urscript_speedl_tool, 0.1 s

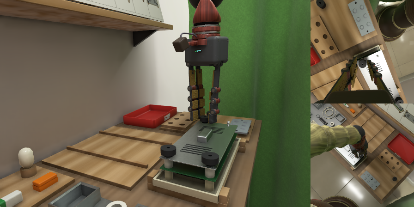R 118 149 526, 1 100 0, 64 -1 -77, 33. Camera 1056, -1 22 97, 100 3 0

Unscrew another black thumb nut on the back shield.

speedl(in_tool([0.000, -0.003, 0.010, -0.01, 0.00, -0.18]), a=5)
rq_move(213)
